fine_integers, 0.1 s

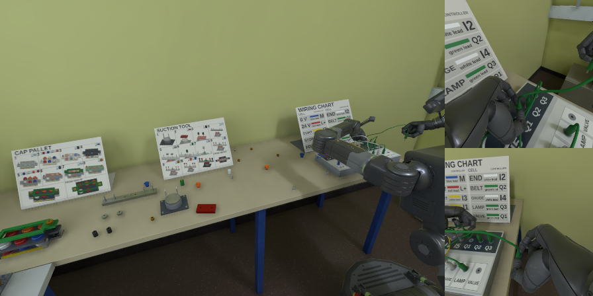R 509 -320 902, 5 64 -77, 100 -8 0, 2, tips 18 34 106, 19 56 108, 6 45 62, -10 43 56, -22 42 51. L 576 -129 860, -26 -51 -82, -87 49 -3, 2, tips 18 -34 107, 18 -56 108, 6 -45 63, -10 -43 56, -22 -42 51. Base. Camera -431 923 1496, 88 -14 -46, -19 -98 -6
50944,-32037,90198,-19021,-17520,-6855,186,1770,3378,10649,1894,5626,10837,642,4503,6249,-1033,4298,5570,-2196,4180,5058,57645,-12877,85968,12916,-22443,4484,184,1781,-3353,10671,1848,-5605,10837,640,-4470,6279,-1004,-4293,5595,-2188,-4184,5113,0,0,0

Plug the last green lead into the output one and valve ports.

50953,-32055,90079,-19043,-17522,-6873,0,1787,3832,10431,1990,4961,10462,647,4426,6315,-1055,4257,5590,-2126,4097,5140,57665,-12861,85792,12917,-22445,4486,59,1750,-3750,10476,1968,-4993,10547,641,-4458,6257,-995,-4251,5596,-2146,-4165,5128,5,-7,1
